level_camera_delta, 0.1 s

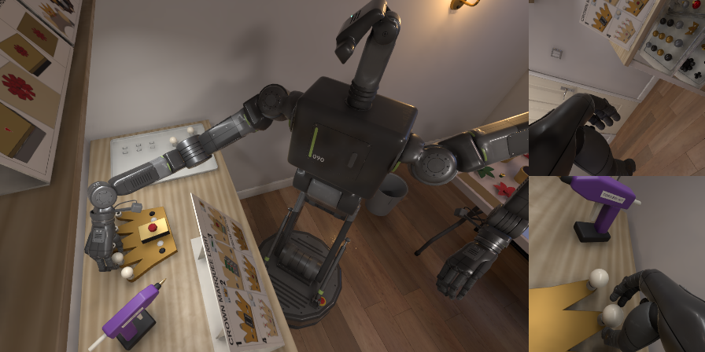R -429 837 361, 0 100 0, -5 0 -100, 39, tips 15 20 124, 24 74 126, 6 73 125, -10 40 66, -21 39 59. L 566 734 258, 4 89 -45, 94 11 32, 60, tips 15 -9 124, 21 -84 125, 4 -84 125, -12 -85 122, -27 -84 111. Base. Camera 896, 4 75 66, 100 -5 0

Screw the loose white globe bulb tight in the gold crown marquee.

R500500500500500500494t500504500i500495500m500496500r500500500l500500500 L500500500500500500500t500500500i500500500m500500500r500499500l499497498 B500500500
